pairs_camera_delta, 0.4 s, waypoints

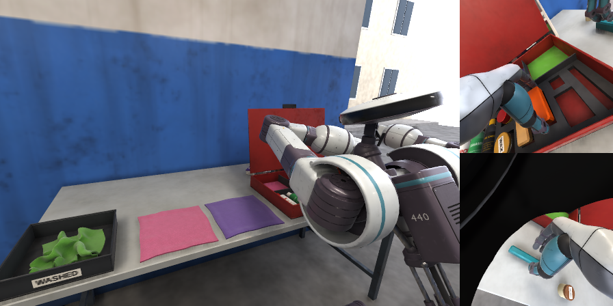R 857 93 1416, 17 92 35, -92 28 -28, 37, tips 22 29 153, 30 86 154, 6 87 154. L 596 168 1182, -5 96 26, 40 26 -88, 97, tips 21 1 154, 30 -118 157, 6 -115 155. Base. Camera 1361, 2 -96 -28

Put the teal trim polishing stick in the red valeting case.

R: position x=+0 y=+11 z=+4 grip=-3 thumb thumb_x=+0 thumb_y=+1 thumb_z=+1 index index_x=-1 index_y=-1 index_z=+0 middle middle_x=+0 middle_y=-1 middle_z=+0 | L: position x=-1 y=+4 z=+1 rotation rx=-0.2 ry=+0.3 rz=+0.3 grip=-15 thumb thumb_x=+0 thumb_y=-9 thumb_z=+1 index index_x=+0 index_y=+0 index_z=+1 middle middle_x=+0 middle_y=+9 middle_z=+0 | base forward=+0 left=+0 turn_left=+0.0
